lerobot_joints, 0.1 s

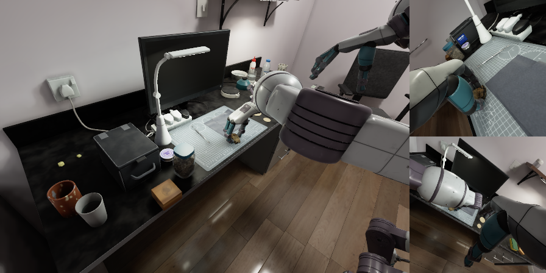R joints 153 28 -78 122 -97 101 -89, 599 47 329, 0 0 -100, 100 0 0, 119, tips 21 -14 152, 30 130 154, 6 130 155. L joints 139 30 -110 89 73 -102 135, 848 192 23, -1 1 -100, -22 -98 0, 35, tips 22 -33 152, 30 -87 154, 6 -89 154. Torso joints 223. Camera 499 785 530, 53 -59 -61, -71 -70 6
{"right_j1.pos": 152.5, "right_j2.pos": 28.4, "right_j3.pos": -77.5, "right_j4.pos": 121.6, "right_j5.pos": -97.2, "right_j6.pos": 101.2, "right_j7.pos": -88.9, "right_grip.pos": 100, "right_thumb_x.pos": 21.3, "right_thumb_y.pos": -13.5, "right_thumb_z.pos": 151.9, "right_index_x.pos": 30.0, "right_index_y.pos": 129.6, "right_index_z.pos": 153.6, "right_middle_x.pos": 5.7, "right_middle_y.pos": 130.2, "right_middle_z.pos": 154.5, "left_j1.pos": 138.9, "left_j2.pos": 30.0, "left_j3.pos": -109.8, "left_j4.pos": 89.5, "left_j5.pos": 73.0, "left_j6.pos": -102.4, "left_j7.pos": 134.8, "left_grip.pos": 29, "left_thumb_x.pos": 22.0, "left_thumb_y.pos": -32.8, "left_thumb_z.pos": 151.8, "left_index_x.pos": 29.7, "left_index_y.pos": -87.1, "left_index_z.pos": 153.6, "left_middle_x.pos": 5.7, "left_middle_y.pos": -88.9, "left_middle_z.pos": 154.5, "t1.pos": 222.5}

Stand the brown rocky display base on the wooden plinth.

{"right_j1.pos": 152.6, "right_j2.pos": 28.4, "right_j3.pos": -77.5, "right_j4.pos": 121.6, "right_j5.pos": -97.1, "right_j6.pos": 101.3, "right_j7.pos": -88.8, "right_grip.pos": 100, "right_thumb_x.pos": 21.2, "right_thumb_y.pos": -13.5, "right_thumb_z.pos": 151.9, "right_index_x.pos": 30.0, "right_index_y.pos": 129.5, "right_index_z.pos": 153.6, "right_middle_x.pos": 5.7, "right_middle_y.pos": 130.2, "right_middle_z.pos": 154.5, "left_j1.pos": 140.3, "left_j2.pos": 30.7, "left_j3.pos": -108.7, "left_j4.pos": 90.0, "left_j5.pos": 73.7, "left_j6.pos": -103.8, "left_j7.pos": 133.8, "left_grip.pos": 16, "left_thumb_x.pos": 22.0, "left_thumb_y.pos": -38.7, "left_thumb_z.pos": 150.5, "left_index_x.pos": 29.7, "left_index_y.pos": -83.4, "left_index_z.pos": 153.1, "left_middle_x.pos": 5.8, "left_middle_y.pos": -83.3, "left_middle_z.pos": 153.4, "t1.pos": 222.6}
